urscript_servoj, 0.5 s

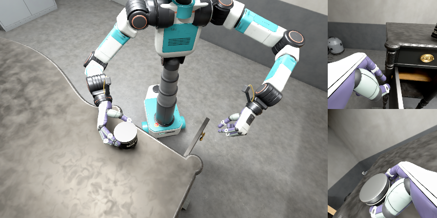R joints -4 42 18 125 48 -46 81, 518 -315 1070, 61 72 -33, 77 -64 -1, 66, tips 14 8 123, 21 89 123, 4 89 123, -13 87 120, -28 83 106. L joints 80 54 -88 103 -80 34 -151, 529 78 997, -24 -58 -78, -92 38 0, 0, tips 15 -36 122, 16 -59 121, 6 -36 86, -8 -31 78, -19 -33 71. Torso joints 430. Camera 796 -270 1630, -53 17 -83, 21 98 7
servoj([-0.0648, 0.7382, 0.3069, 2.1829, 0.8359, -0.7943, 1.4161]) # right
rq_move(74) # right
set_thumb([0.014, 0.008, 0.123]) # right
set_index([0.021, 0.089, 0.123]) # right
set_middle([0.004, 0.089, 0.123]) # right
set_ring([-0.013, 0.087, 0.120]) # right
set_little([-0.028, 0.083, 0.106]) # right
servoj([1.3903, 0.9493, -1.5304, 1.7928, -1.3932, 0.6009, -2.6425]) # left
rq_move(255) # left
set_thumb([0.015, -0.036, 0.122]) # left
set_index([0.016, -0.059, 0.121]) # left
set_middle([0.006, -0.036, 0.086]) # left
set_ring([-0.008, -0.031, 0.078]) # left
set_little([-0.019, -0.033, 0.071]) # left
set_torso([0.430])

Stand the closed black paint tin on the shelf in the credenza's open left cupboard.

servoj([0.0537, 0.5421, 0.0997, 2.3953, 0.4665, -1.0311, 1.5955]) # right
rq_move(115) # right
set_thumb([0.016, 0.053, 0.108]) # right
set_index([0.020, 0.059, 0.121]) # right
set_middle([0.004, 0.073, 0.121]) # right
set_ring([-0.012, 0.080, 0.120]) # right
set_little([-0.028, 0.083, 0.107]) # right
set_index([0.017, -0.060, 0.122]) # left
set_ring([-0.008, -0.031, 0.077]) # left
set_little([-0.018, -0.033, 0.071]) # left
